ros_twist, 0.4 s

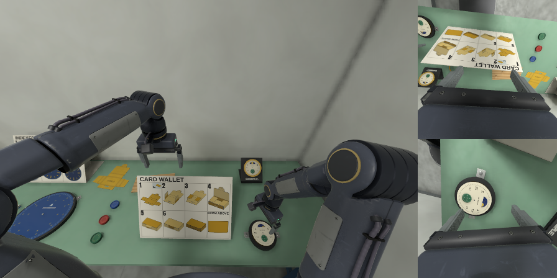R 369 -247 937, 0 0 -100, 94 35 0, 110. L 415 162 1243, 0 0 -100, 0 100 0, 110. Base. Camera 59 0 1621, 80 0 -60, 0 -100 0

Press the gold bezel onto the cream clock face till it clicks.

right_twist: {linear: {x: 0.228, y: 0.002, z: 0.034}, angular: {x: 0.00, y: -0.01, z: 0.18}}
right_gripper: {position: 0.110}
left_twist: {linear: {x: 0.000, y: 0.000, z: 0.000}, angular: {x: 0.00, y: 0.00, z: 0.00}}
left_gripper: {position: 0.110}
cmd_vel: {linear: {x: 0.000, y: 0.000}, angular: {z: 0.000}}
